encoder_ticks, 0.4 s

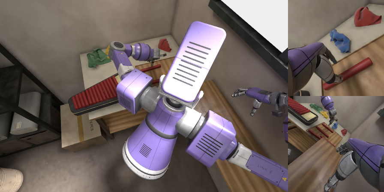R joints 68 93 -15 125 125 -79 -24, 331 -270 372, 0 0 -100, 47 88 0, 96, tips 15 -12 123, 21 106 124, 4 106 125, -13 107 122. L joints 110 65 -111 101 46 -74 108, 507 408 89, 0 -1 -100, -54 -84 1, 24, tips 15 -20 125, 15 -74 125, 7 -43 74, -10 -40 66. Torso joints 454. Base. Camera -229 -63 1006, 41 30 -86, 60 -80 0
2823,3112,1877,3465,3475,1150,1778,96,15,-12,123,21,106,124,4,106,125,-13,107,122,3299,2793,787,3197,2566,1205,3273,24,15,-20,125,15,-74,125,7,-43,74,-10,-40,66,454,0,0,2048

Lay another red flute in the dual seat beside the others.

2826,3110,1882,3464,3476,1145,1781,96,15,-12,123,21,106,124,4,106,125,-13,107,122,3261,2759,750,3152,2533,1261,3324,24,15,-20,125,15,-74,125,7,-43,74,-11,-41,66,452,0,0,2048
